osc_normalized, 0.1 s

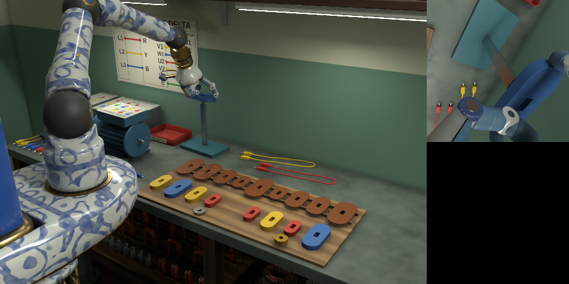R 656 102 199, 35 -1 -94, 93 -3 35, 92, tips 0 27 99, 59 32 146, -59 32 146. Base. Camera -528 -857 693, 73 55 -39, 59 -81 -3

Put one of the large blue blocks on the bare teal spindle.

[0.000, -0.002, -0.041, 0.000, 0.000, 0.000, -0.08, 0.000, 0.000, 0.000, 0.000, 0.000, 0.000, 0.000, 0.000, 0.000, 0.000, 0.000, 0.000]
